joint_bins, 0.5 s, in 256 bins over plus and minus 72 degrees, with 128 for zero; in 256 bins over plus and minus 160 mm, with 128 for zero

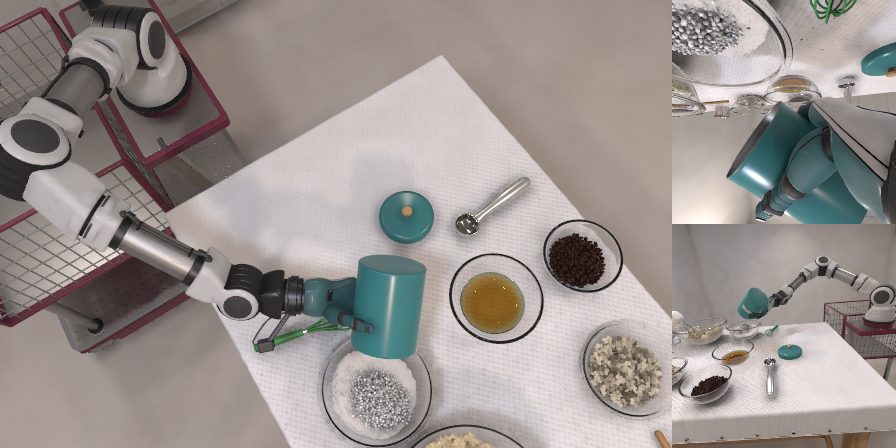R joints 131 60 57 93 81 30 68, 389 -868 1059, 51 -75 42, 68 5 -74, 96, tips 16 -7 124, 21 111 121, 3 107 125, -13 109 121. Camera 275 -1033 1975, 13 35 -93, 85 -52 -7

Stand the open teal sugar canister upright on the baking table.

133 133 141 145 152 122 60 231 128 128 128 128 128 128 128 128 128 128 128 128
